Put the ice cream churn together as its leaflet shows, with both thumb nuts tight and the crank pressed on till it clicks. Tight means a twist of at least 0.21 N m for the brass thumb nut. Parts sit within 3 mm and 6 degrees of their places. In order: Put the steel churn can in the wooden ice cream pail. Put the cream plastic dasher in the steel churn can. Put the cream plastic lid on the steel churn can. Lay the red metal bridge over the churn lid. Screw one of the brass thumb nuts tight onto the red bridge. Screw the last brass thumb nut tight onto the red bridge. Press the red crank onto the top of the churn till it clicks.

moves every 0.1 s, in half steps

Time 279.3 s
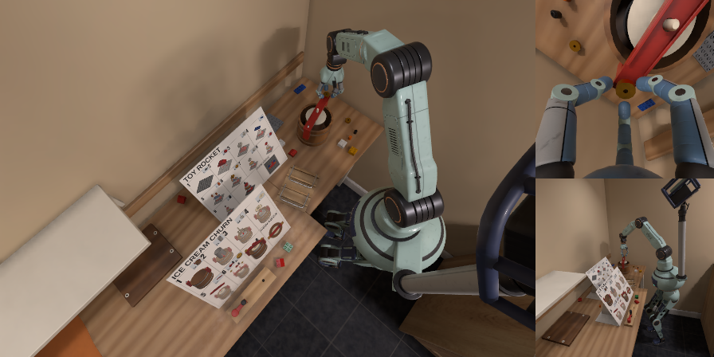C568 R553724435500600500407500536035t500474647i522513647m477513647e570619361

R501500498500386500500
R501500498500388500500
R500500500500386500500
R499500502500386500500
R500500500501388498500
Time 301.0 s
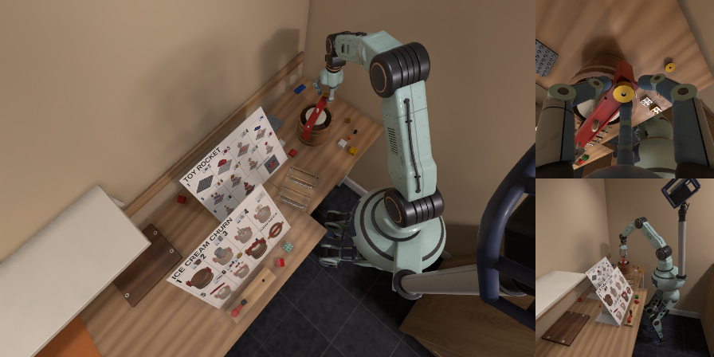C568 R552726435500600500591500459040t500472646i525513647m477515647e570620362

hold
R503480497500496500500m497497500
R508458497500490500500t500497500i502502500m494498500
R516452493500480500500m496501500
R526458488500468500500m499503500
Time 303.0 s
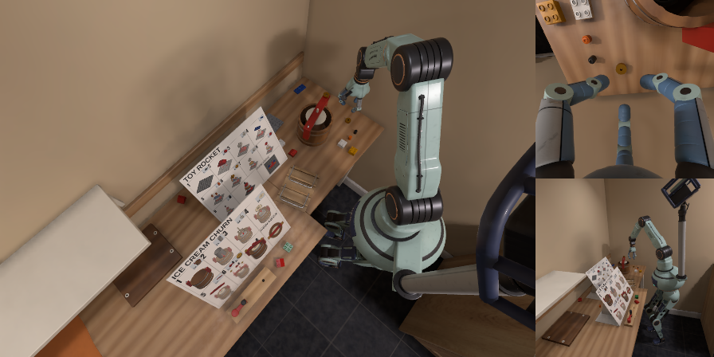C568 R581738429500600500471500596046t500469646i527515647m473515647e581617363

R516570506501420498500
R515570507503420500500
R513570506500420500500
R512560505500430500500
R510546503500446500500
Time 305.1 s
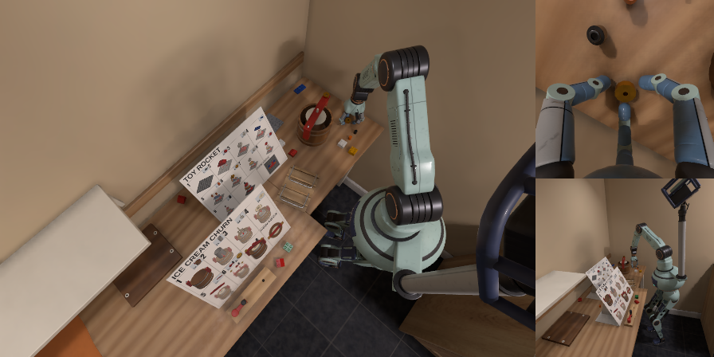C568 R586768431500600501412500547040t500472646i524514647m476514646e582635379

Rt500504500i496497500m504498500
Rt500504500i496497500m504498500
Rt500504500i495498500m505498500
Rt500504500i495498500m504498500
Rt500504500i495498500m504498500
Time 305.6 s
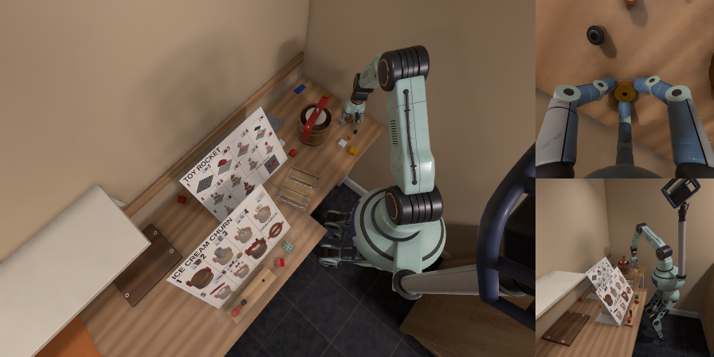C568 R586768431500600501412500547027t500478646i518511647m482511647e582635379

Rt500504500i498499500m504497500
Rt500501499i497498498m503498498
Rt500505498i491495496m508495496
Rt500507496i489493494m510494494
Ri490494495m509495496
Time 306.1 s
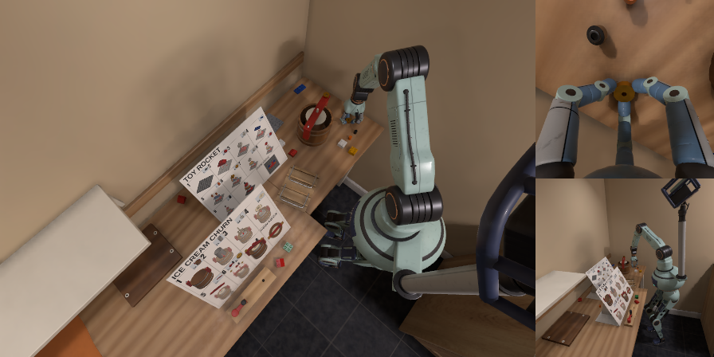C568 R586768431500600501412500547023t500479646i517509646m484509646e582635379

Rt500507497
Rm509496496
hold
hold
R500484500
R500464500
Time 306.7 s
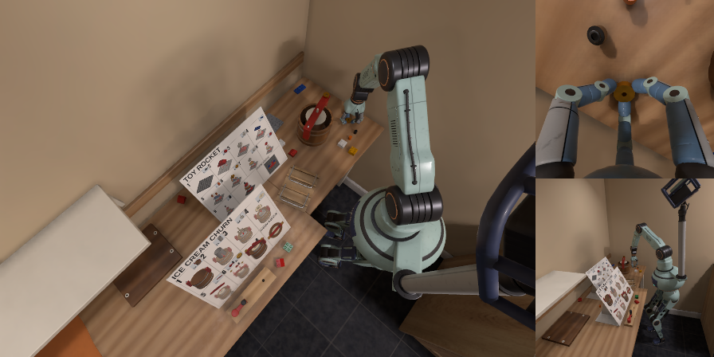C568 R586767431500600501412500547023t500479646i517509646m484509646e582635378

R500448500
R500442500
R500450500
R500462503
R500480503
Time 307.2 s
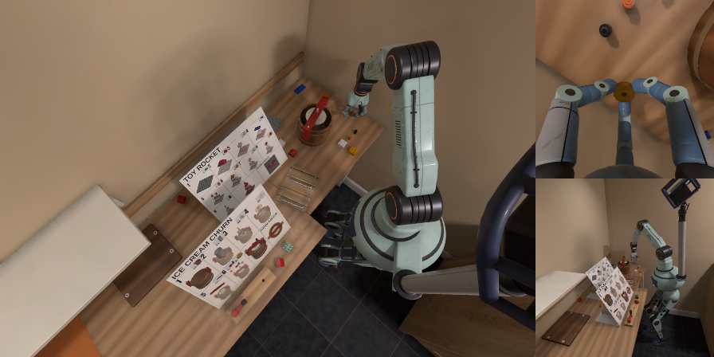C568 R586754431500600501412499547023t500480646i517509646m484509646e583626372

hold
hold
hold
hold
R488486490500482500500
R473470477500464500500
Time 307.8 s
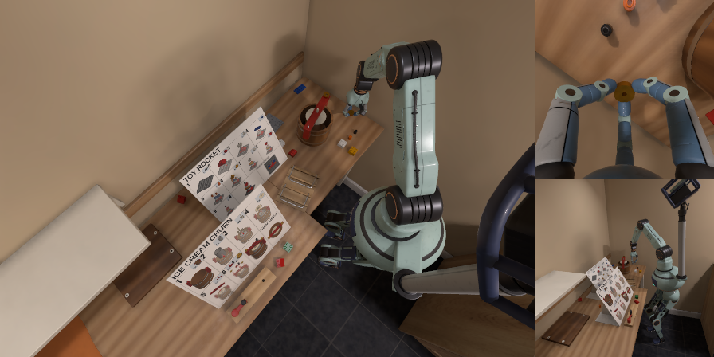C568 R584751430500600501408499539023t500479646i517509646m484509646e582625371

R459450465500446500500
R450438457498432499500
R446430456498424499500
R443434456497424500500t500509497i489493495m511494495
R441436455499424502500t500510496i487492494m512493494
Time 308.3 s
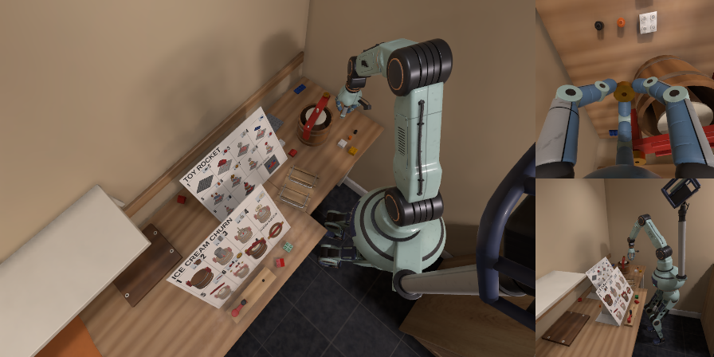C568 R570734419500600500403500475022t500480646i517509646m484509646e577613357

R441438452500424500500i487492493m513493493
R440444454500422500500
R437452454497422500500
R433462458497424500500
R429468460500424500500
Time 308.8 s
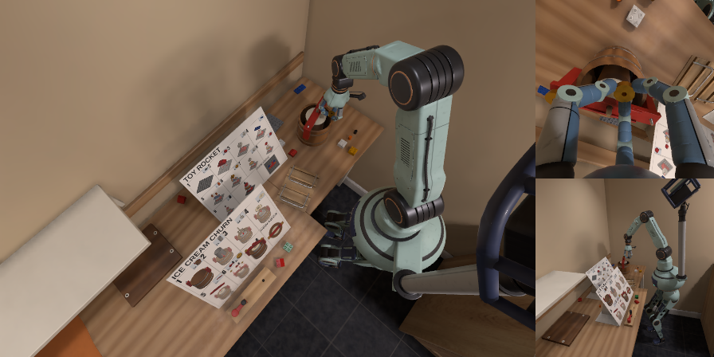C568 R553721406500600500444500417022t500480646i517509646m484509646e572604341

R425476465500424500500
R421484466499424502500
R423494470497428500500
R430500474500436500500
R453514481499458502500
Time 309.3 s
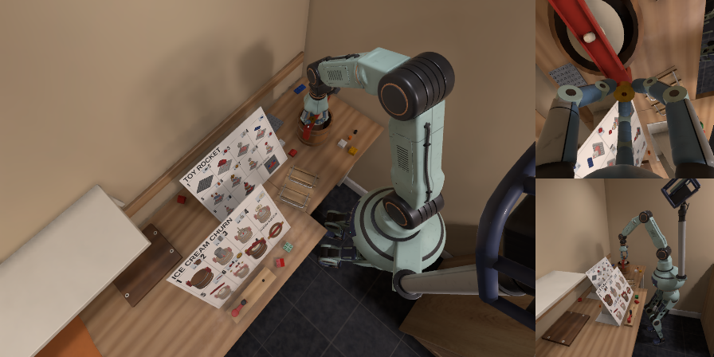C568 R533719398501600500506500400022t500480646i517509646m484509646e566604336

R478522489499478502500
R494516498t500509496i489493494m510495495
R498506499t500507497i491495495m508496496
hold
hold
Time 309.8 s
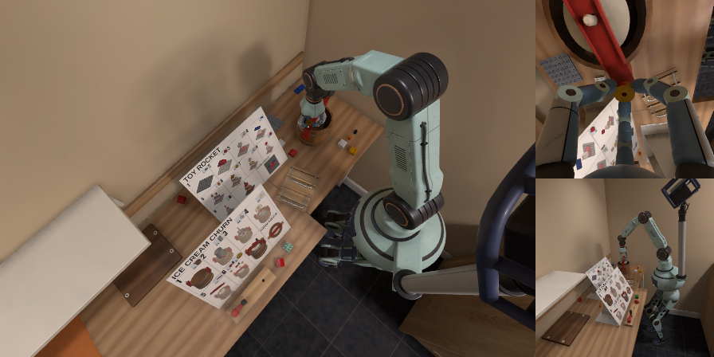C568 R531722397500600500512500401023t500480646i517510646m484509646e564605337

R499508502i491494496
R497516500
R498518499
R498516499
hold
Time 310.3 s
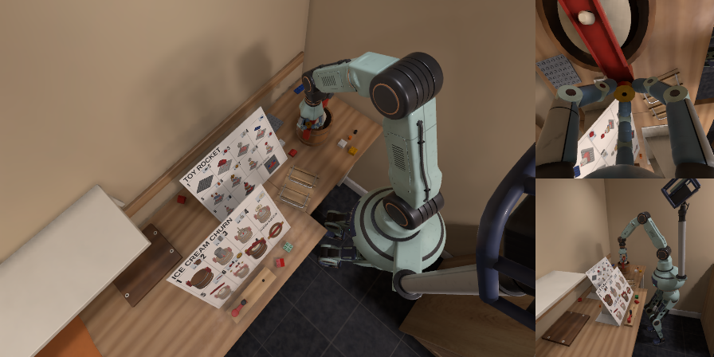C568 R530725397500600500512500401023t500480646i517509646m484510646e563606338

hold
R501502498t500508497i489493495m509494496
Rt500507497i490494495m508495496
R500502500500508500500t500509496i488493494m510494495
R500502500500548500500t500512495i485491492m514492493
R500500500500590500500t500513494i483490491m516491492
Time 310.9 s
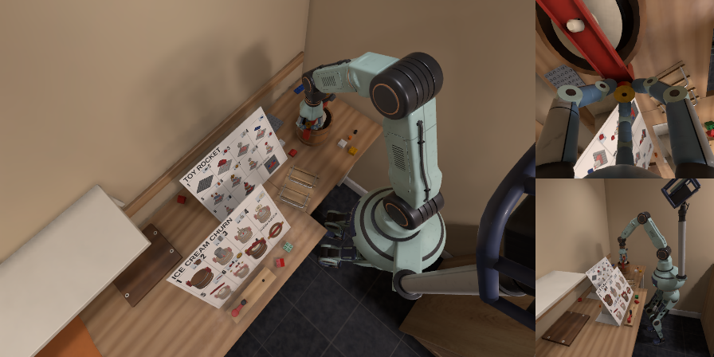C568 R530725397500600500487500401022t500480646i517509646m484509646e563606338

R500500500500612500500
R500502500500616500500
R500502500500616500500t500513494
R498502499500614500500
R498502499500616500500
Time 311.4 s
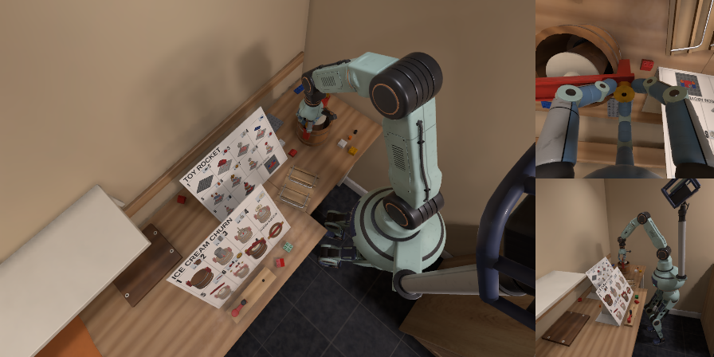C568 R531725397500600500407500464022t500480646i516509646m484509646e563606338

R500502500500618500500
R501502498499616502500
R501500498500614503500
R501500498500614500500
R500502497500616500500m516490491
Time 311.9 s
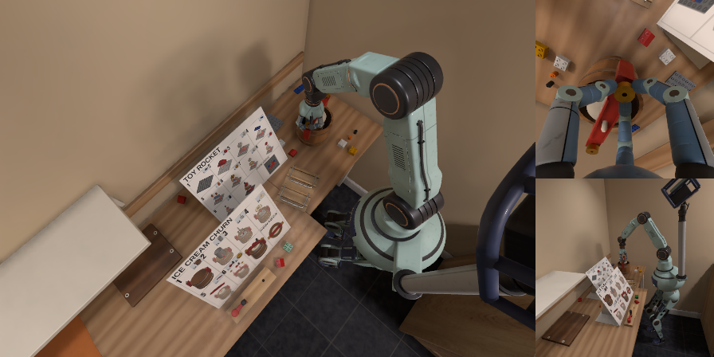C568 R531725397500600501425500566022t500480646i516509646m484510646e563606338

R500502497500618500500
R500502497500616500500
R500502497499616502500
R500502497499616502500
R500502497500616500500
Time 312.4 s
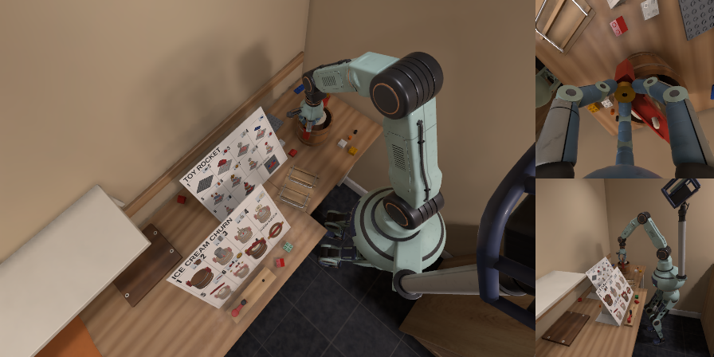C568 R531725397500600500524500597022t500481645i516510646m484510646e563606339

R500502497500616500500
R500502497500614500500
R498502496500616500500
R497502497500616500500
R497502497500616500500
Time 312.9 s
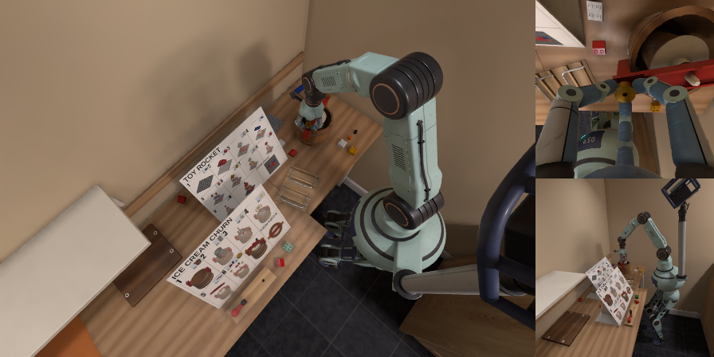C568 R531726396501600500597499525022t500481645i517510646m485510646e563606338

R497502497500616500500i482490490m515488491
R498502499502616501500
R498502499502616501500
R498500499499608502500
R498500499499568502500
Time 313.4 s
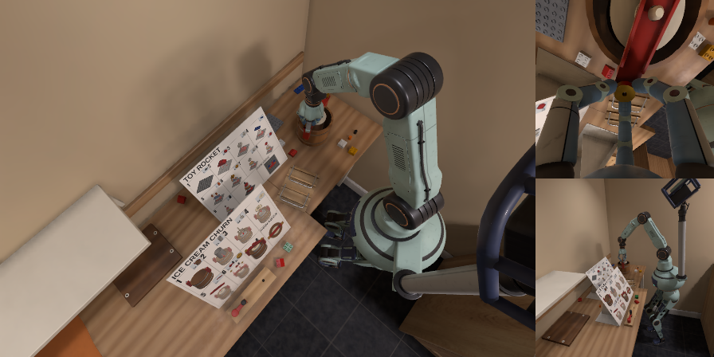C568 R530725396500600500572500430022t500480646i517509646m485509646e563606338

R498502499500524500500t500510496i486493493m511492494
Rt500503499i495498498m504497498
R498502499500500500500t500499500i501501500m499501500
Rt500497500i503502500m497502500
Rt500497500i503502500m497502500
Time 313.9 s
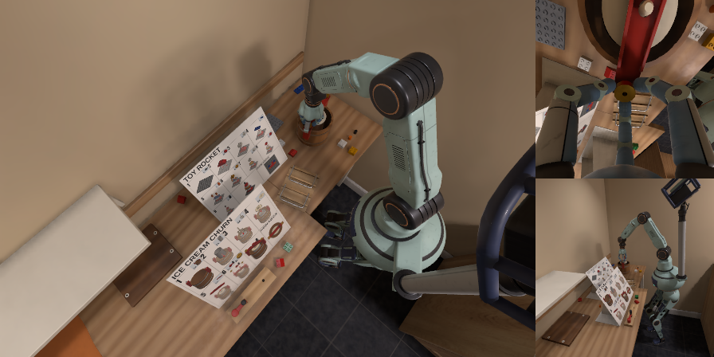C568 R530726396500600500568500427027t500478646i520511647m483511646e563606338

hold
Ri502501500m497501500
Ri501501500m497501500
R500498500500498500500t500499500
R500488500500486500500
R502482501500468500500m499501501
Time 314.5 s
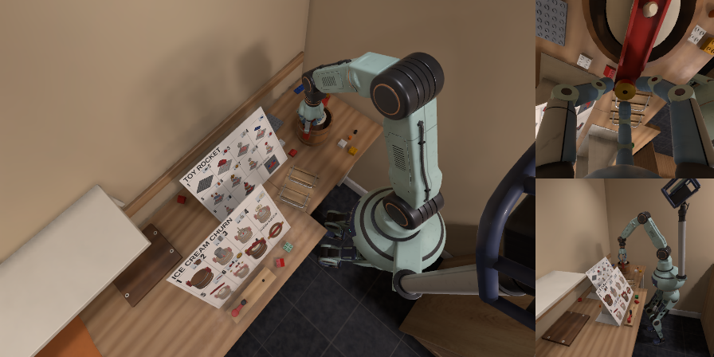C568 R530724396500600500574500432033t500476646i522512647m479512646e563606338

R502488501500436500500
R500496500500404500500t500499500
R500500500500392500500
R500500500500388500500
R500500500500386500500
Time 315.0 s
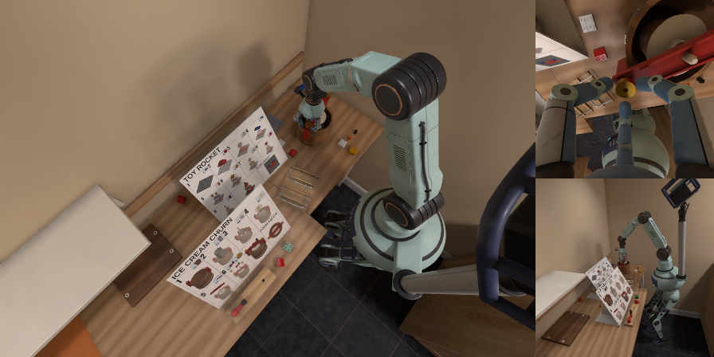C568 R531723396500600500598500518034t500475646i522512647m478513647e564605337

R500500500500386500500
R499500502500388500500
R499500502500388500500
R500500500501388498500
R501500498501388498500
